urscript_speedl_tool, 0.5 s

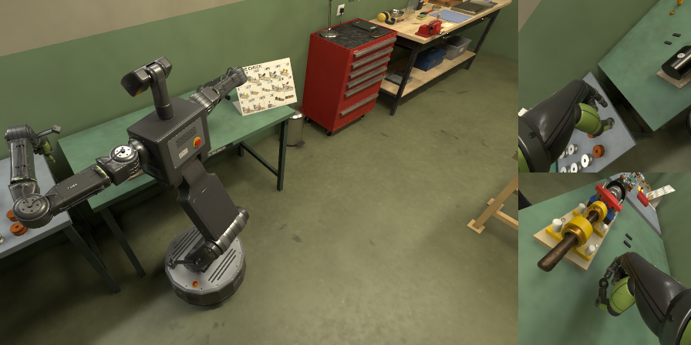R -405 1100 1506, -1 100 0, -77 0 -63, 9, tips 18 29 107, 18 63 108, 6 44 72, -10 40 64, -21 39 58. L -856 823 907, 0 100 0, 49 0 -87, 13, tips 15 -27 124, 15 -67 125, 6 -43 74, -10 -40 66, -21 -39 59. Base. Camera 1980, 0 71 71, 100 0 0

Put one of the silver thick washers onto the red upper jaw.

speedl(in_tool([0.055, 0.207, -0.084, 0.01, 0.00, 0.02]), a=5) # right
rq_move(255) # right
set_thumb([-0.001, 0.002, -0.001]) # right
set_index([0.000, -0.002, 0.001]) # right
set_middle([0.000, 0.000, -0.009]) # right
set_ring([0.000, 0.000, -0.008]) # right
set_little([0.002, 0.002, -0.004]) # right
speedl(in_tool([-0.001, 0.001, 0.000, 0.00, 0.00, 0.00]), a=5) # left
rq_move(220) # left
set_thumb([0.000, 0.000, 0.000]) # left
set_index([0.000, 0.000, 0.000]) # left
set_middle([0.000, 0.000, 0.000]) # left
set_ring([0.000, 0.000, 0.000]) # left
set_little([0.000, 0.000, 0.000]) # left
set_base([0.000, 0.000, 0.000])
